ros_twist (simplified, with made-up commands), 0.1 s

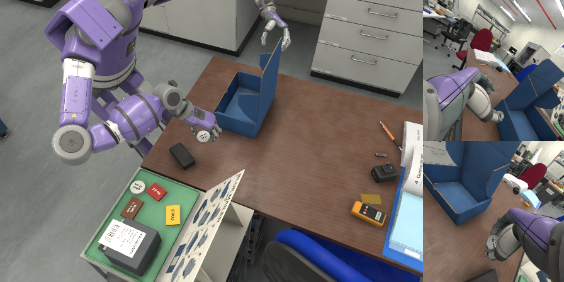R 392 -142 845, -9 3 -100, 92 38 -7, 38, tips 15 20 124, 21 72 125, 4 75 125, -13 69 122. L 460 324 892, 3 -91 -42, -100 -4 1, 52, tips 15 -14 124, 21 -81 126, 4 -80 125, -12 -81 122. Base. Camera 768 -765 1771, -29 52 -80, 90 44 -4

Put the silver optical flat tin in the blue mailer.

right_twist: {linear: {x: 0.002, y: 0.045, z: 0.016}, angular: {x: -0.01, y: 0.01, z: 0.19}}
right_gripper: {position: 0.023}
right_thumb: {thumb_x: 0.000, thumb_y: 0.000, thumb_z: 0.000}
right_index: {index_x: 0.000, index_y: 0.000, index_z: 0.000}
right_middle: {middle_x: 0.000, middle_y: 0.000, middle_z: 0.000}
right_ring: {ring_x: 0.000, ring_y: 0.000, ring_z: 0.000}
left_twist: {linear: {x: 0.000, y: 0.000, z: 0.000}, angular: {x: 0.00, y: 0.00, z: 0.00}}
left_gripper: {position: 0.052}
left_thumb: {thumb_x: 0.000, thumb_y: 0.000, thumb_z: 0.000}
left_index: {index_x: 0.000, index_y: 0.000, index_z: 0.000}
left_middle: {middle_x: 0.000, middle_y: 0.000, middle_z: 0.000}
left_ring: {ring_x: 0.000, ring_y: 0.000, ring_z: 0.000}
cmd_vel: {linear: {x: 0.000, y: 0.000}, angular: {z: 0.00}}
